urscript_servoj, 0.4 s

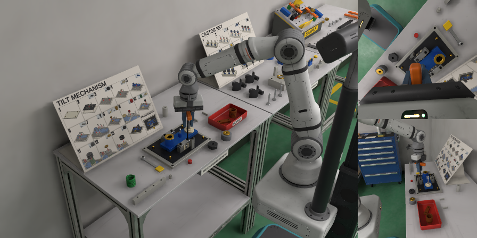R joints -24 12 107 0 60 68, 481 192 135, 0 0 -100, 70 72 0, 17. Torso joints 404. Camera -320 1263 1081, 51 -64 -57, -78 -62 0
servoj([-0.4261, 0.2140, 1.8705, 0.0045, 1.0558, 1.1932])
rq_move(215)
set_torso([0.404])

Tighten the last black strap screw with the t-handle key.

servoj([-0.4266, 0.2194, 1.8662, 0.0000, 1.0512, 2.1711])
rq_move(254)
